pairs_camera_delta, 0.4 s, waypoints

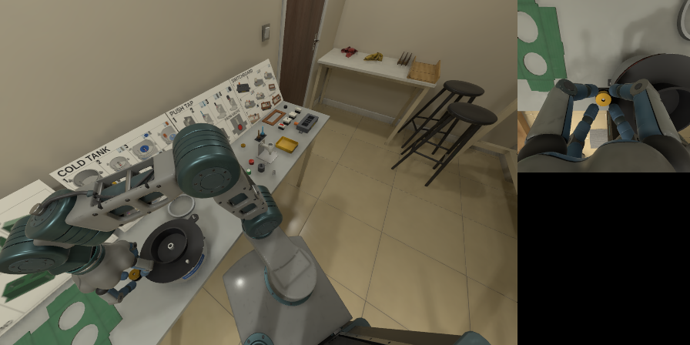R -345 278 474, 0 64 77, 99 -13 11, 33, tips 0 -26 157, 26 0 158, 0 26 157, -26 0 158. Base. Camera 680, 0 -64 -77

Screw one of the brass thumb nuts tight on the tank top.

position x=+0 y=+0 z=+0 rotation rx=+0.0 ry=+2.3 rz=+2.7 grip=-10 thumb thumb_x=+0 thumb_y=+5 thumb_z=+0 index index_x=-7 index_y=+0 index_z=+0 middle middle_x=+0 middle_y=-4 middle_z=+0 ring ring_x=+6 ring_y=+0 ring_z=+0 | base forward=+0 left=+0 turn_left=+0.0
